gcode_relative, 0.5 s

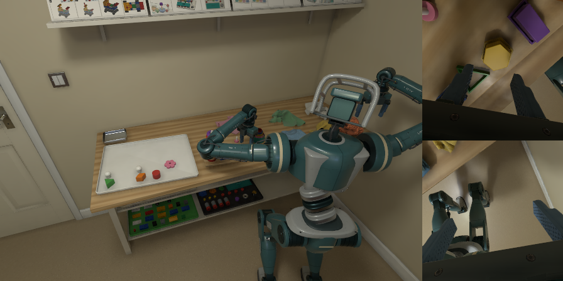R 285 -304 289, 0 0 -100, 0 -100 0, 110. L 303 309 96, 0 0 -100, -73 -69 0, 54. Base. Camera -790 493 909, 81 1 -59, 1 -100 -1

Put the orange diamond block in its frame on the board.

M100 (base) -10.3 50.7 -0.1
